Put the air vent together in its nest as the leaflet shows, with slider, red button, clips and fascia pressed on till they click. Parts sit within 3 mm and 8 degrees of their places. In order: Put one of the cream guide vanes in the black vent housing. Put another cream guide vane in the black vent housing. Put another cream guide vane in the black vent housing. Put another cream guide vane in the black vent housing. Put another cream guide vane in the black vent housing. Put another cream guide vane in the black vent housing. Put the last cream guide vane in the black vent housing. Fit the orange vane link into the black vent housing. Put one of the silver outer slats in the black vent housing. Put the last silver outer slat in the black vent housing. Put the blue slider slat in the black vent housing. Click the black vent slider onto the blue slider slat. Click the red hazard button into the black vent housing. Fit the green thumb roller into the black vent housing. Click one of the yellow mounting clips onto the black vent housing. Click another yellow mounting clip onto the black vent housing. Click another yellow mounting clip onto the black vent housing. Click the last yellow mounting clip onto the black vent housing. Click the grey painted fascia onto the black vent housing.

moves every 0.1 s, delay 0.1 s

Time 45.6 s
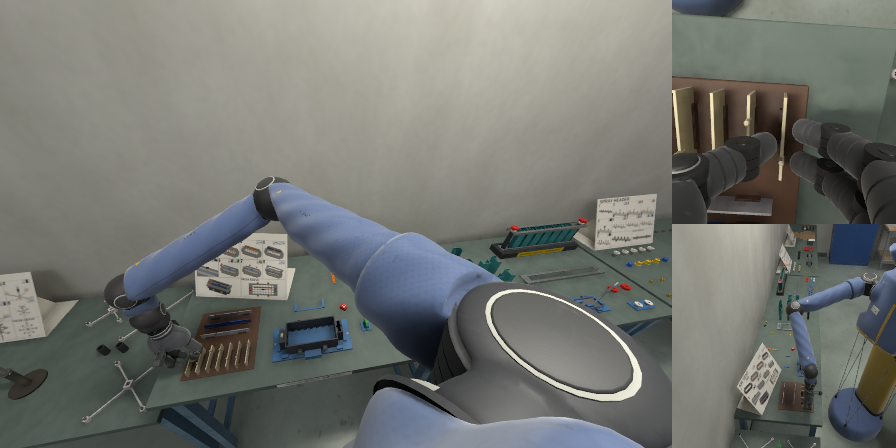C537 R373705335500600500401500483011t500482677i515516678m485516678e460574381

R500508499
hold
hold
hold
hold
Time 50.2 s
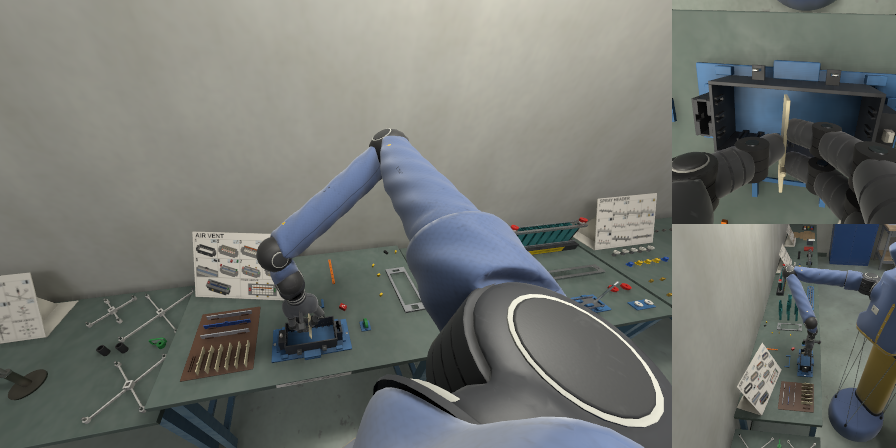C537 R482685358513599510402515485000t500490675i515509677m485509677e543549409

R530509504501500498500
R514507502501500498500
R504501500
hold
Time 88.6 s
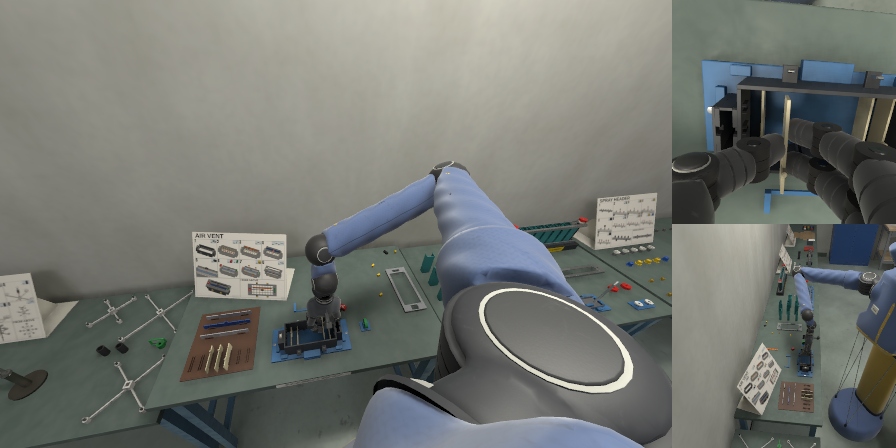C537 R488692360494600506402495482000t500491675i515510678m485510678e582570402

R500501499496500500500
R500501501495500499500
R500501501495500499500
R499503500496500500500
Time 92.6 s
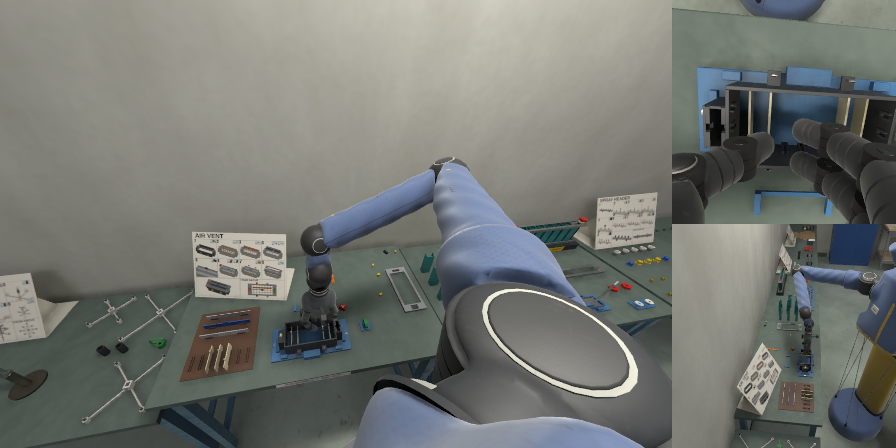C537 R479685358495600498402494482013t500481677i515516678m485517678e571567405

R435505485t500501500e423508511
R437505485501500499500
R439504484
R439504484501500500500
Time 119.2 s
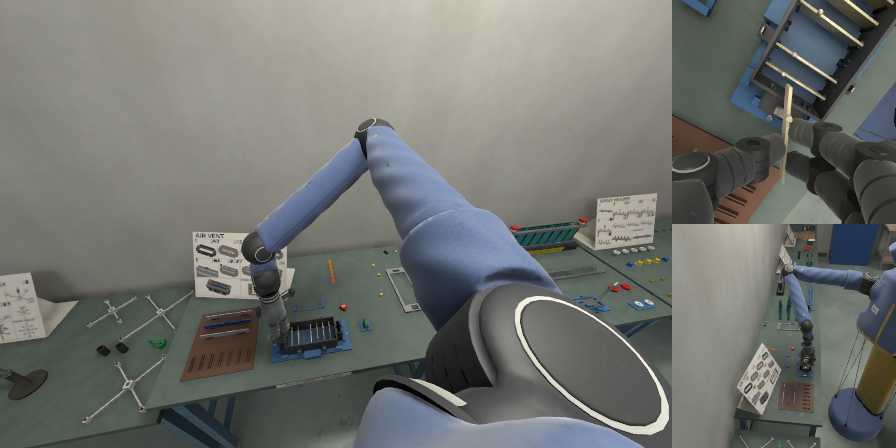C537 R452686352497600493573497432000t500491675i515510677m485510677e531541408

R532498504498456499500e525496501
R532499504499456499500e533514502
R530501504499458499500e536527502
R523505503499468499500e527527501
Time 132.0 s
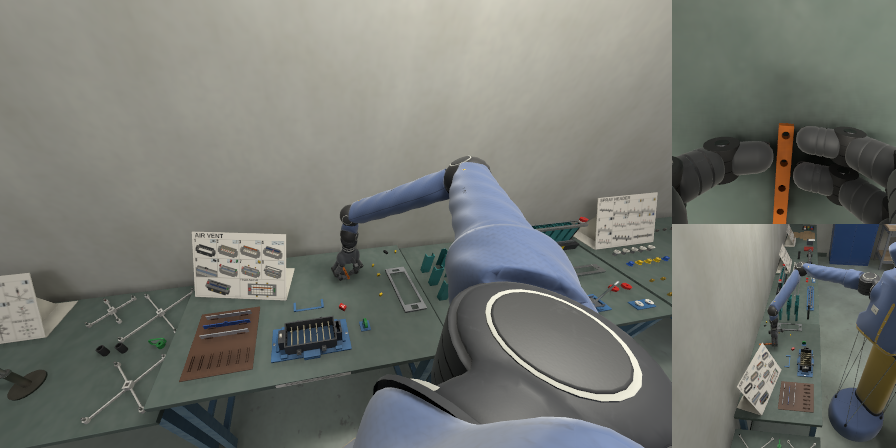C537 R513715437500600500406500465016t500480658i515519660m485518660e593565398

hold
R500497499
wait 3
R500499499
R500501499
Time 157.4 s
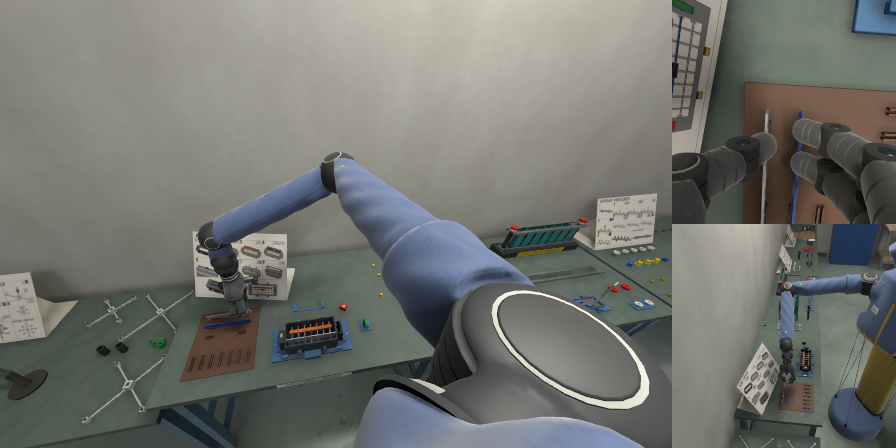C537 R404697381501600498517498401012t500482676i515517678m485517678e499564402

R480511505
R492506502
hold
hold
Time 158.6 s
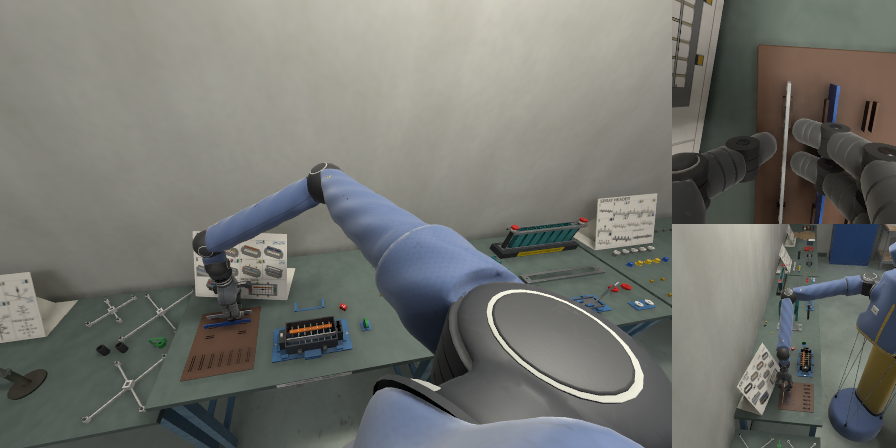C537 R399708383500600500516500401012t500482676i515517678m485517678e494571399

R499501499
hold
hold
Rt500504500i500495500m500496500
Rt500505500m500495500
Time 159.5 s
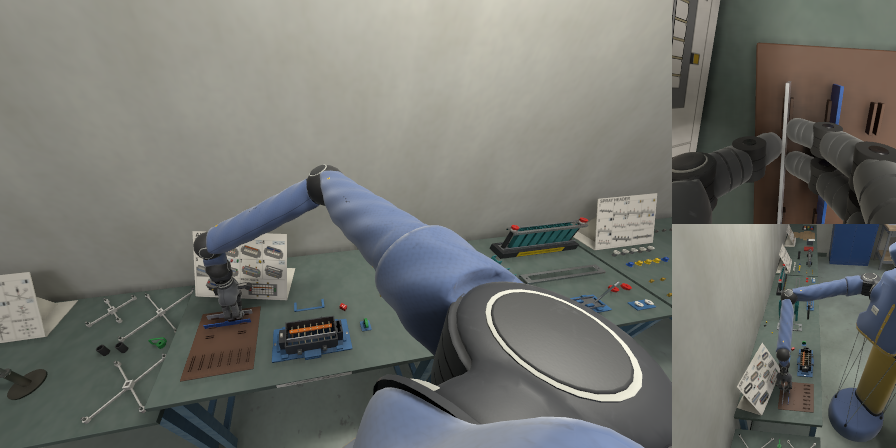C537 R398708383500600500516500401000t500488677i515510679m485511679e493571399

Rt500505497i500494497m500496498
Rt500512494i500490495m500491496
Rt500518492i500486494m500488494
Rm500488494
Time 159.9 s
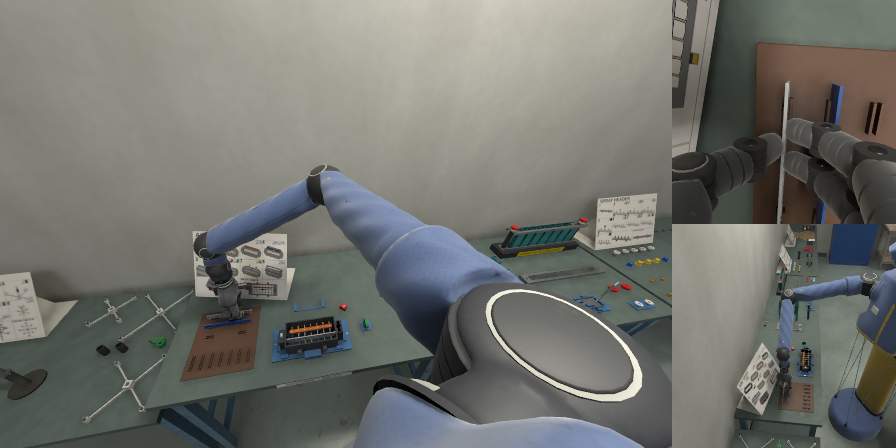C537 R398708383500600500516500401000t500489676i515510678m485510678e493571399

Ri500486494m500487494
Ri500485494
hold
R501496499
R504486498
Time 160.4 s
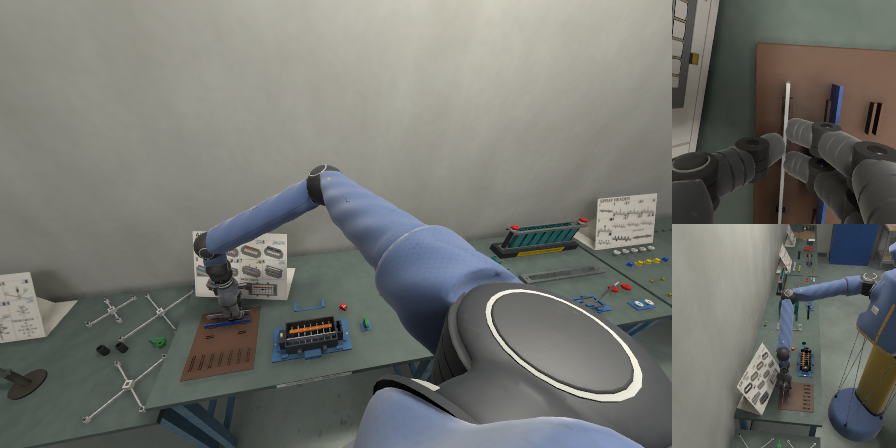C537 R398708383500600500516500401000t500490676i515510678m485510678e494571399

R510475497
R527470493e524482510
R546473488499500499500e538483513
R558478486e548486514
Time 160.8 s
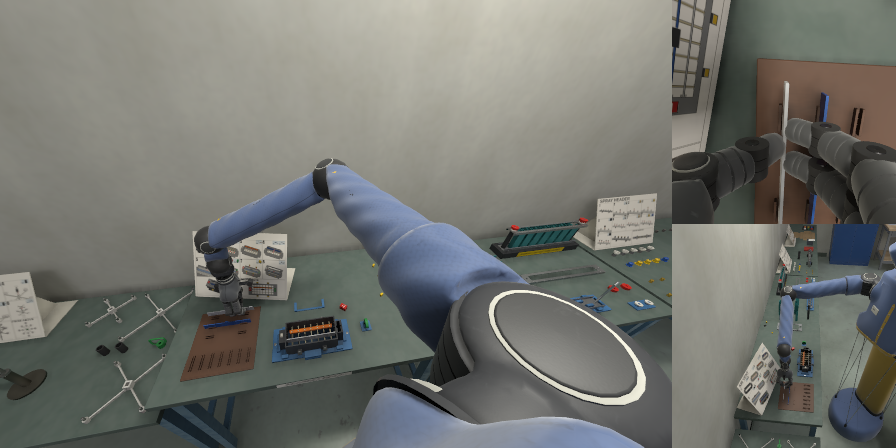C537 R407699381500600500516500401000t500490676i515509678m485510678e505564404

R562482485498500498500
R564485485
R564487485
R564489484498500498500e554494505
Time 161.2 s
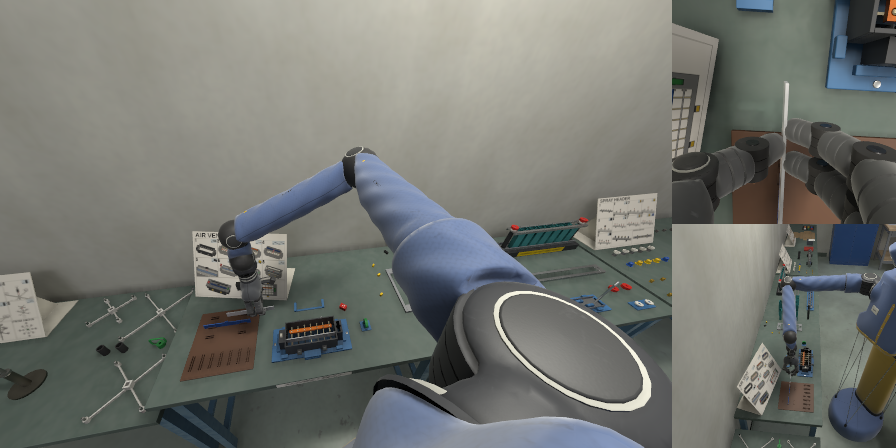C537 R432692376501600499516499401000t500490676i515509678m485510678e527560408

R564489484e555491503
R564489484498500498500
R565490485498500498500
R565494485498500497500
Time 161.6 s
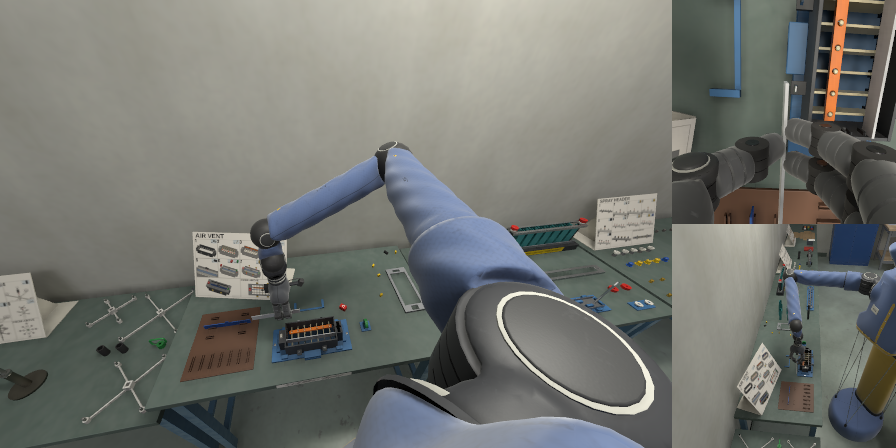C537 R458688370502600498516497401000t500490676i515509678m485510678e551558409

R562498485
R549505488e544501493
R534509491e530502494
R517506495e516504496
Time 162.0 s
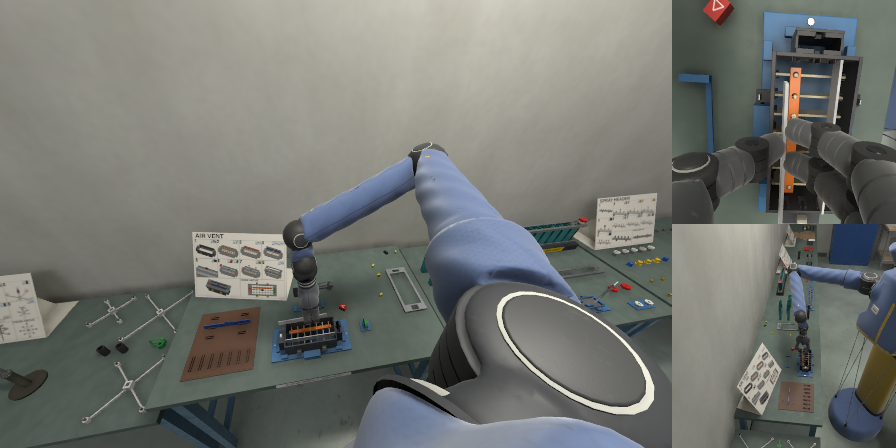C537 R481688366503600496516496401000t500490676i515509678m485510678e569558406

R505502497499500499500
hold
R500499499500500499500
R500498499
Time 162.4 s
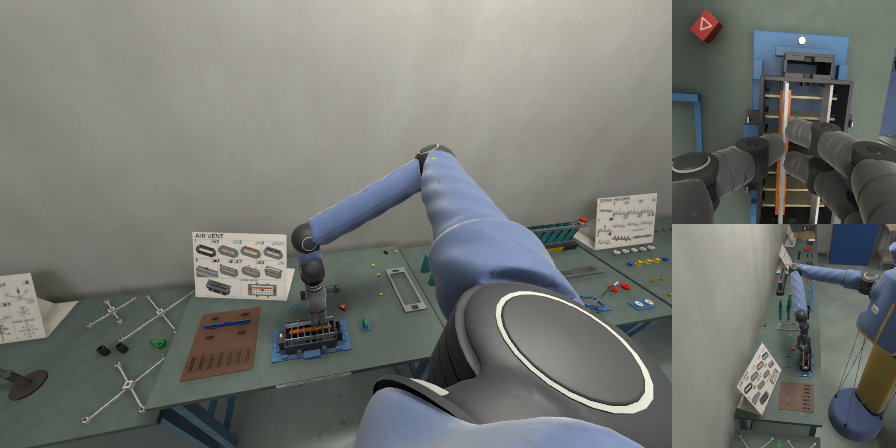C537 R484690365504600495516495401000t500490676i515509678m485510678e571559406

hold
hold
R500501499499501500500
R499503499498502500500
R499503499
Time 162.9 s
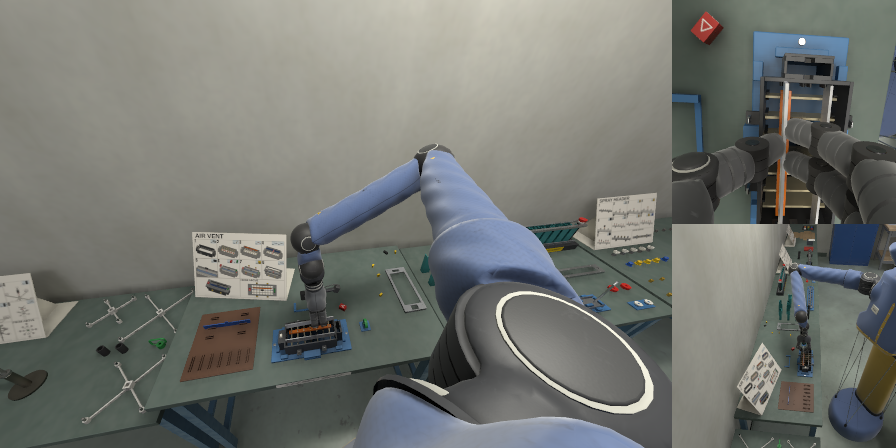C537 R484690365505600495515494401000t500490676i515509678m485510678e570559406

R500503498
R500502498
R499501498
hold
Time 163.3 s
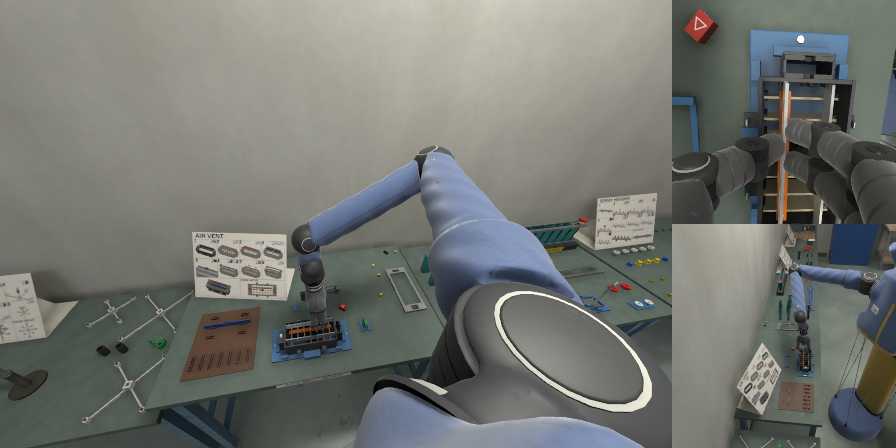C537 R484692365505600494514493401000t500490676i515509678m485510678e570560406

R498500498
R499500498500500501500
R500501499500500502500
R501501499500500502500
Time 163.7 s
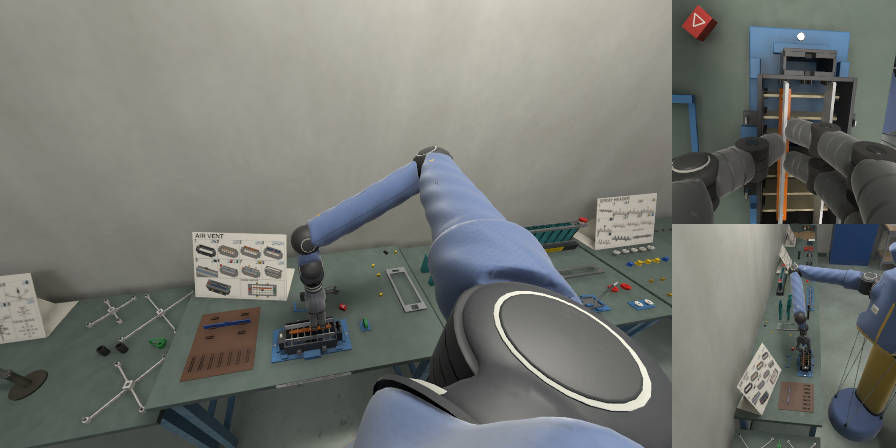C537 R484693365504600493514493401000t500490676i515509678m485510678e571561406

R501501499500500502500
hold
hold
hold
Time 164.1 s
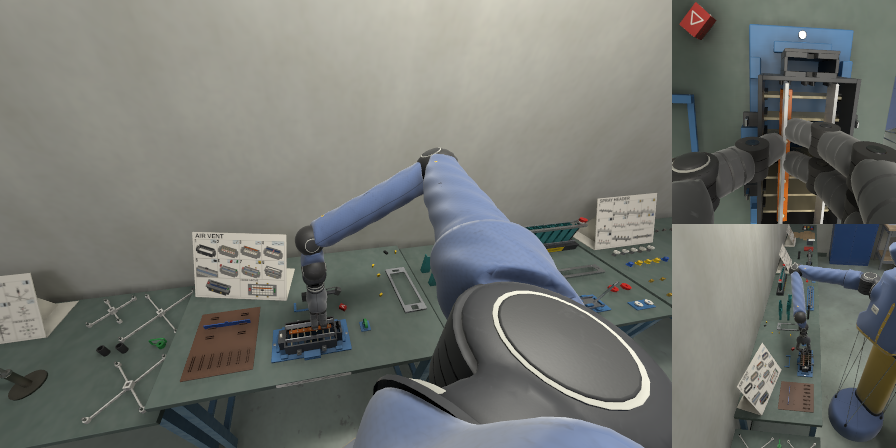C537 R484693365502600493515493401000t500490676i515509678m485510678e573561405

R500500498
R500501498
R500503499
R500503499
R500503498
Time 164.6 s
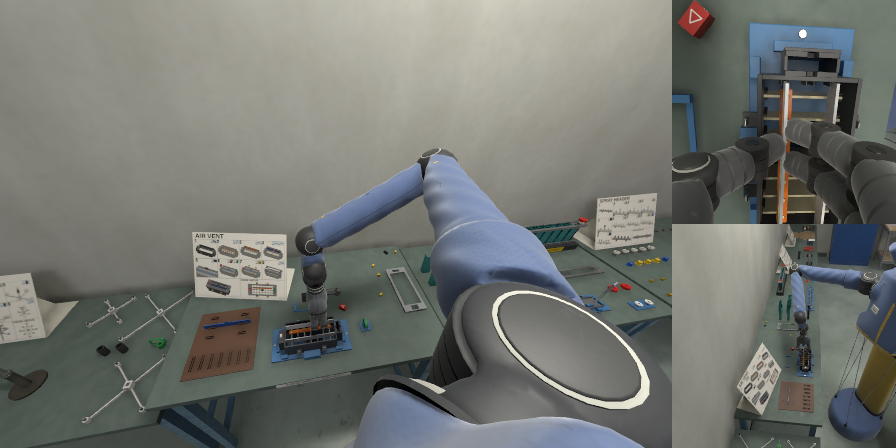C537 R484695365502600493515493401000t500490676i515509678m485510678e573562405

R500503498
R500503498
hold
hold
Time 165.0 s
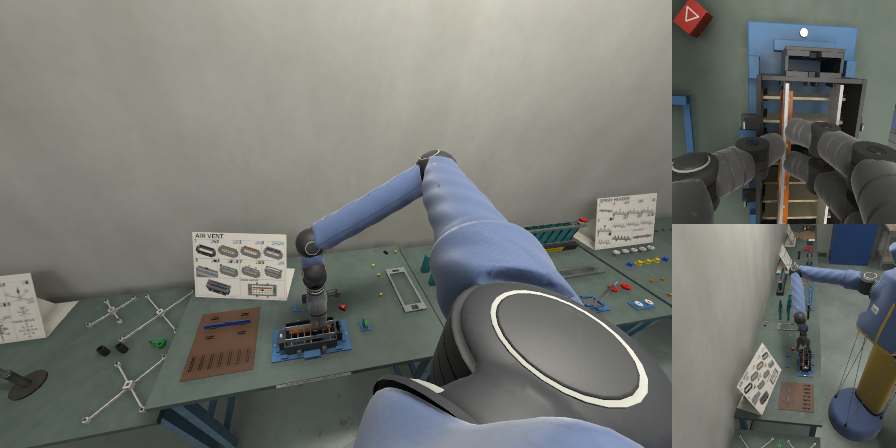C537 R484696365502600493515493401000t500490676i515509678m485510678e572563405

R500498499
hold
hold
hold
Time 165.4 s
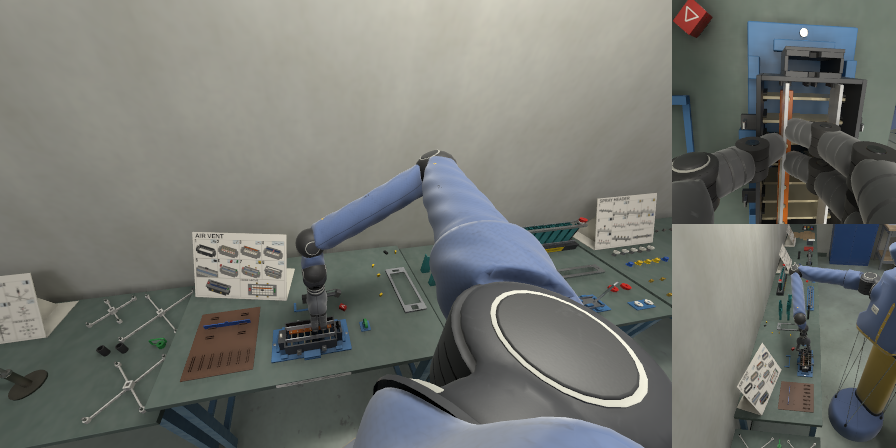C537 R484696365502600493515493401000t500490676i515509678m485510678e573563405

hold
Rt500513494i500487494
Rt500506498i500494498m500494498
Rt500499500i500501500m500501500
Rt500498500i500502500m500502500
Rt500497500i500503500m500503500
Rt500496500i500503499m500503499
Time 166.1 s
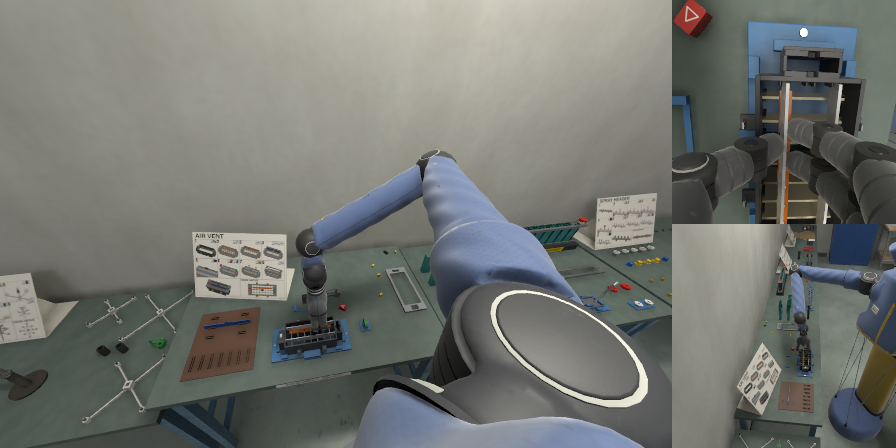C537 R484696365502600493515493401001t500489676i515512679m485512678e573563405

Rt500493501i500506500m500504500
Rt500491501i500504500
Rt500491502i500503500
Rt500490502m500501500
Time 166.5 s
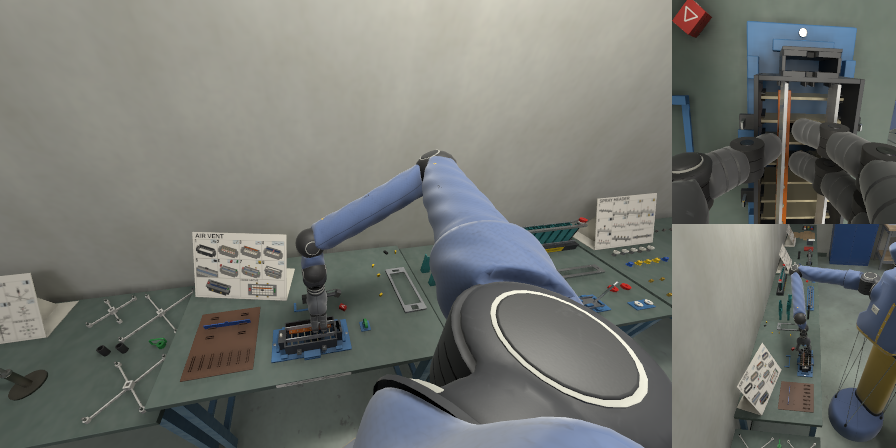C537 R484696365502600493515493401008t500485675i515516678m485516678e573563406

Rt500491503
Rt500491503
Rt500491503
R499498500t500491503
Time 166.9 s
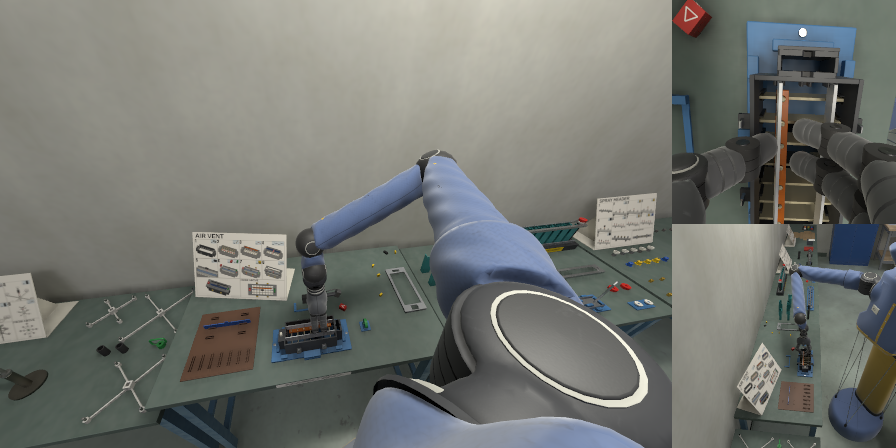C537 R484696365502600493515493401011t500483675i515517678m485516678e573563406

R499497500t500491503
R496490500
R489482500
R472480502501500500500
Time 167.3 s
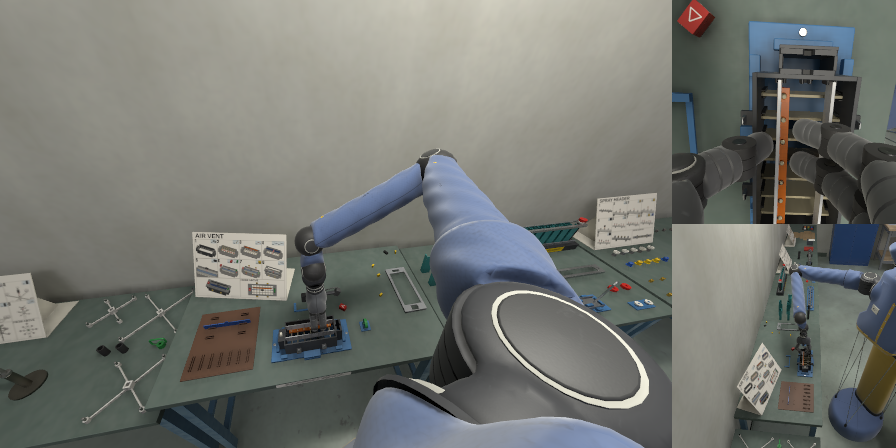C537 R482692365501600493515493401018t500476678i515517678m485516678e572561406

R454485503t500503500
R442492504502500500500t500507499e446496509
R438498504e443499507
R439502504502499501500t500504499e443504503
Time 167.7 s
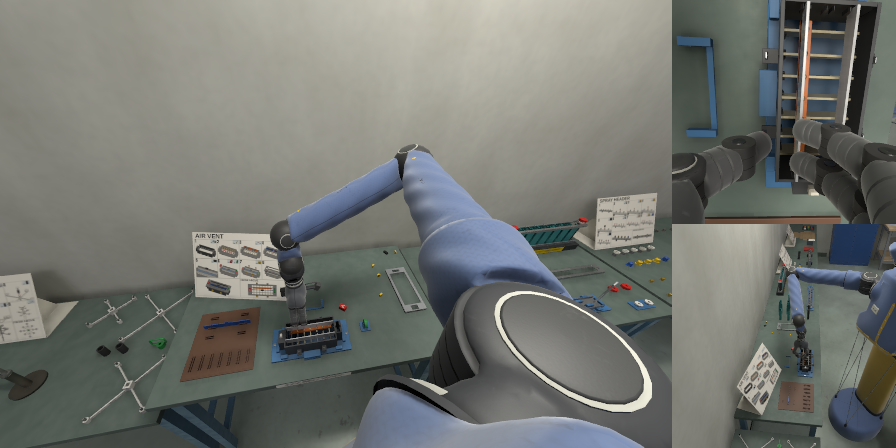C537 R460689368501600495515495401014t500480678i515517678m485516678e550559409

R439505504e445505501
R440505505502499501500
R439505505
R439506504502500501500
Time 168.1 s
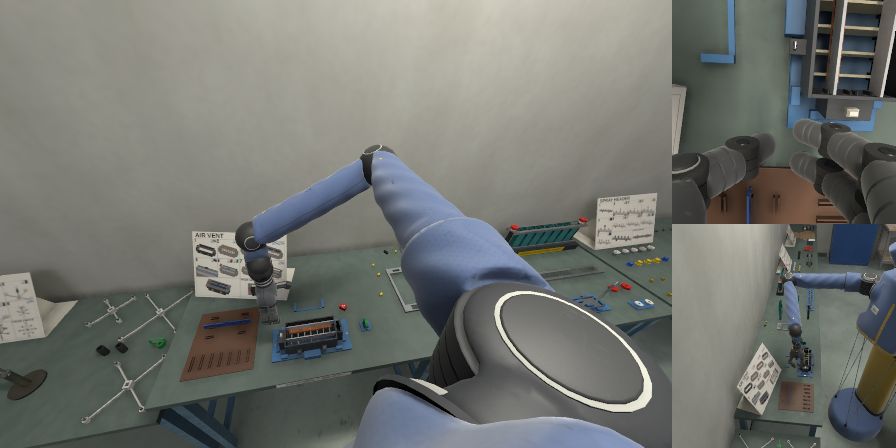C537 R435691370501600497516496401013t500482677i515517678m485516678e525561408

R439507504502500501500
R440510504502500501500e449507489
R442513505502500501500
R452515504502500501500
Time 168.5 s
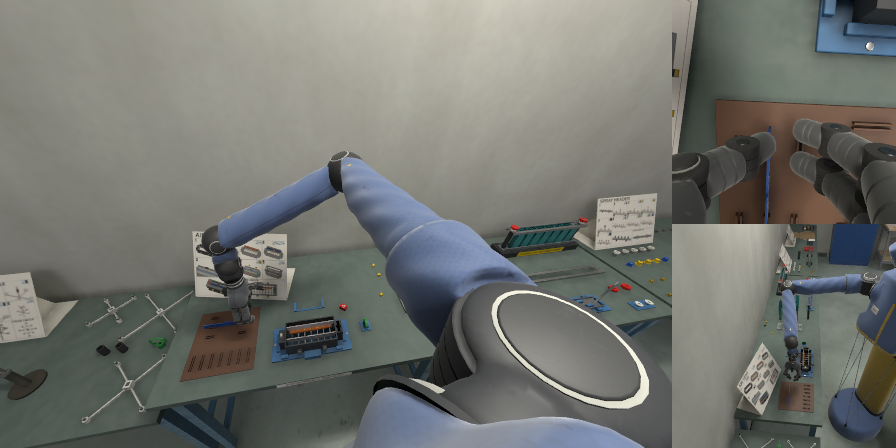C537 R410696372501600498516498401013t500482677i515517678m485516678e502564403

R465516502502499502500
R482510501
R495504500
hold
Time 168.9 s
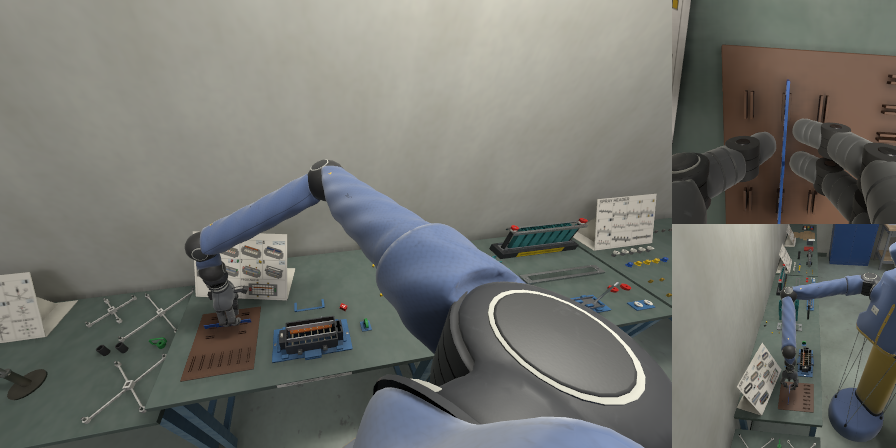C537 R400701373500600500517500401013t500482677i515517678m485516678e494568400

R501499498
hold
R499505498
R500513498
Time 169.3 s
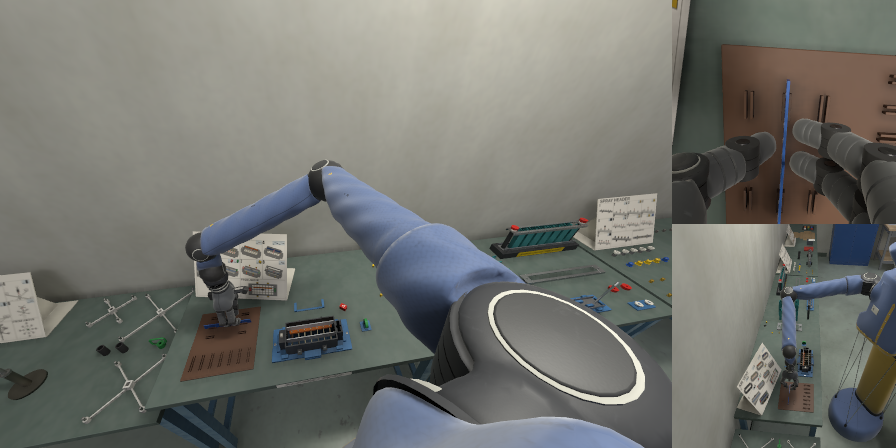C537 R400702373500600500517500401013t500482677i515517678m485516678e494569400

R501517498
R500514499501500500500
R500508499
hold
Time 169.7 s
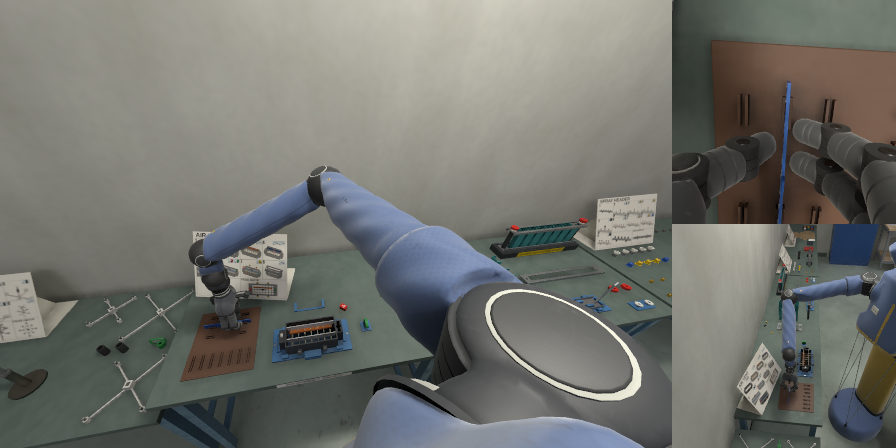C537 R400708373500600500517500401013t500482677i515517678m485516678e493573399

hold
hold
Rt500503500i500498500m500498500
Rt500506500i500495500m500495500
Ri500495500m500495500
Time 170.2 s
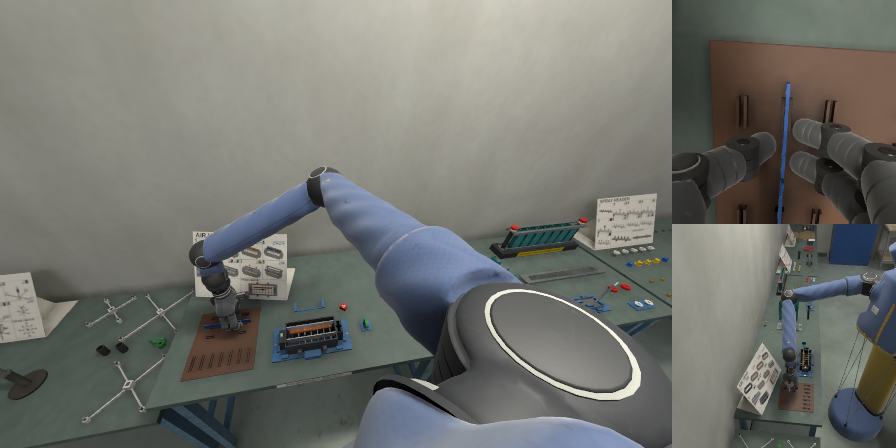C537 R400708373500600500517500401010t500483677i515516678m485516678e493573399

Rt500506500i500495500m500495500
Rt500506500i500495500m500495500
Rt500501500i500495500m500495500
Rt500505497i500496498m500496498
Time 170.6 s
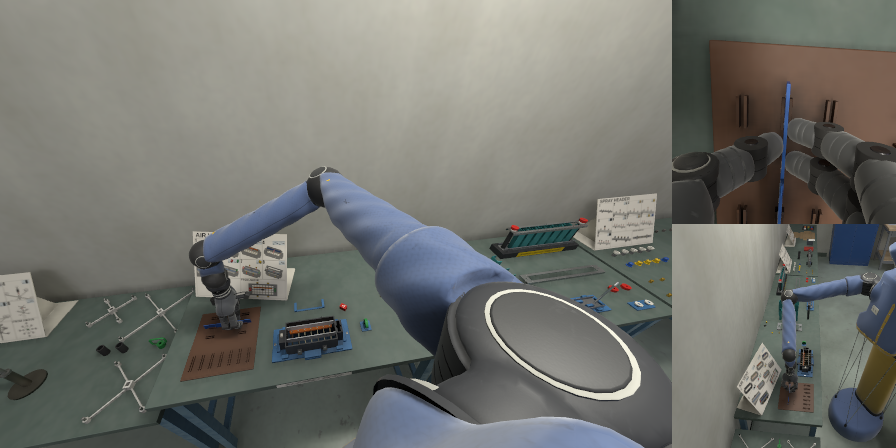C537 R400708373500600500517500401000t500489678i515511679m485511679e493573399

Rt500512493i500492495m500491495
R500500499t500519490i500488493m500488493
hold
Rt500516492i500488495m500487494
